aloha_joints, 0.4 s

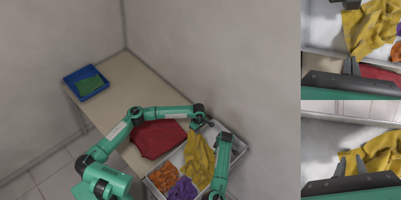R joints 83 9 -75 44 -104 96 107, 782 -105 58, -4 -1 -100, -96 -29 4, 28. L joints 93 14 -83 57 -86 92 135, 751 63 156, 0 -14 -99, -100 -3 0, 2. Torso joints 553. Base. Camera -4 -367 1543, 39 47 -79, 76 -64 0
[1.619, 0.244, -1.445, 0.993, -1.507, 1.610, 2.360, 0.02, 1.443, 0.157, -1.310, 0.775, -1.822, 1.676, 1.869, 0.25, 0.553, 0.000, 0.000, 0.000]

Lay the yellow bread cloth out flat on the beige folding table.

[1.618, 0.245, -1.446, 0.995, -1.506, 1.609, 2.361, 0.03, 1.438, 0.159, -1.312, 0.775, -1.822, 1.670, 1.868, 0.25, 0.554, 0.000, 0.000, 0.000]
